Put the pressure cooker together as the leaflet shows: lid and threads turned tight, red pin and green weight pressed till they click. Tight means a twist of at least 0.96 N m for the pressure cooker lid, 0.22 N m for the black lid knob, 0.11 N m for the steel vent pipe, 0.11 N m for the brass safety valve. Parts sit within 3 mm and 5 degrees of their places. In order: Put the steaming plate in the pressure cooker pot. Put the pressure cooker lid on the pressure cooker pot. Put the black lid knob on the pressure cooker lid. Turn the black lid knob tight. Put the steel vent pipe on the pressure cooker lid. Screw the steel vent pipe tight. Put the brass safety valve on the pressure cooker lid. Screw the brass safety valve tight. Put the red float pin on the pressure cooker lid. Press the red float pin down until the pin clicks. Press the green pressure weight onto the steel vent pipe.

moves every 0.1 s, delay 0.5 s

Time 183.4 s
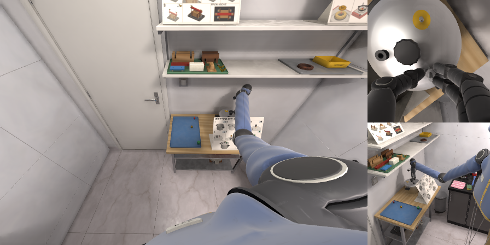C545 R630699478500600500560500580016t500480676i515518678m485519678e585645356 E474544

R500497499500471500500t500501500i500498499m500501500
Rt500503499i500495499m500499499
R499498498500515501500t500506497i500494498m500496498
R499498498500539501500
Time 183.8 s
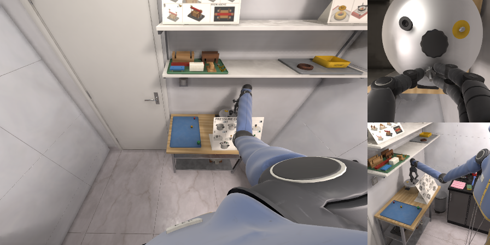C545 R630699477500600501486500599015t500481676i515519678m485518677e585647355 E474544

R498497498500552501500t500504498i500497499m500497499
R498497499500556500500t500505498m500497499
R498497499500557500500i500497499m500496499
R499497499500555500500t500506498i500496499
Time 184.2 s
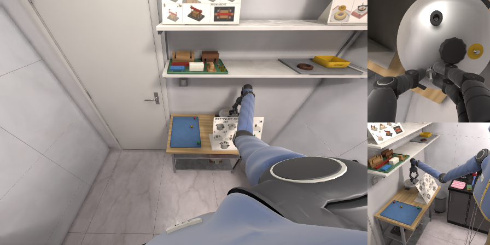C545 R630699478500600500455500589013t500483677i515517678m485518678e585646355 E474544

R499497499500548500500t500507498m500495499
R499497499500538500500t500505498i500497499m500496499
R500497499500523500500t500502500i500499500m500499500
Rt500499500i500501500m500502500
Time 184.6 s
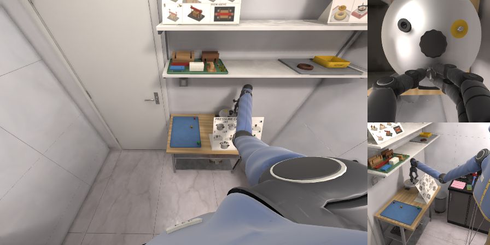C545 R630699478499600500529500596011t500483676i515516678m485517677e585646356 E474544

R500498498500485499500t500498500i500503500m500503500
R500498498500464499500t500498499i500503500m500504500
R500498497500452499500m500502500
R500498498500446499500
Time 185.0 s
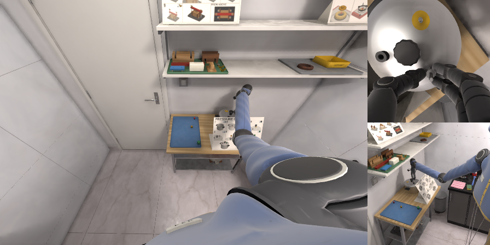C545 R630699478499600501580500559011t500483676i515516678m485516678e585644357 E474544

R500498498500445500500
R501498498500446500500t500503501i500496500m500497501
R501498498501450500500m500496500
R501498498501457500500i500496500m500496500
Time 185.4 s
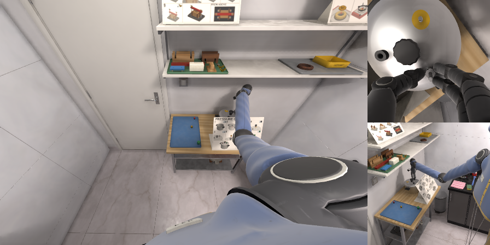C545 R630699478500600500561500580017t500480676i515519678m485519678e585645356 E474544

R500497499500471500500t500501499i500498499m500499499
R500498499500489500500t500504498i500496498m500498499
R499498498500516501500t500506496i500495497m500497498
R499497498500538501500t500505498i500497499m500498499
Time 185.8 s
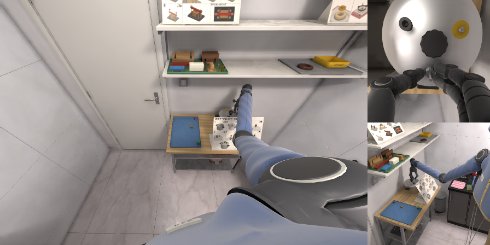C545 R630699478500600500486500599015t500481676i515518678m485519678e585646355 E474544

R498497498500551500500t500505498i500496499m500497499
R498497498500556500500m500496499
R498497498500557500500t500506498i500495499m500495499
R499497499500556500500t500506498
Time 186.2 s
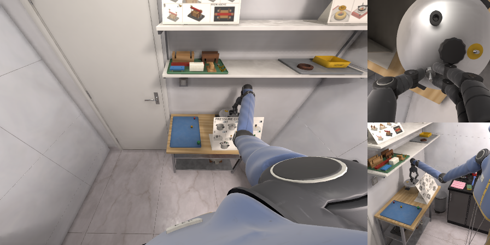C545 R630699478500600500456500590012t500482676i515517678m485517678e585646356 E474544

R499497499500548500500
R499497499500538500500i500495498e500485513
R499498499500522500500
hold
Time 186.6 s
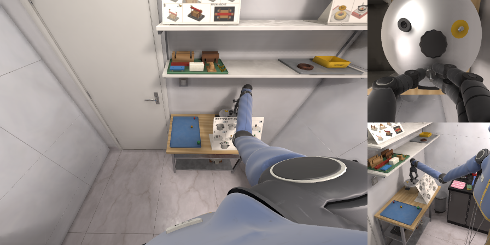C545 R630699477499600500529500596011t500483676i515516678m485517678e585646355 E474544

R500497498
hold
R500497498500500500500t500505498i500497499m500497499
R499497498500502500500t500502500i500499500m500499500
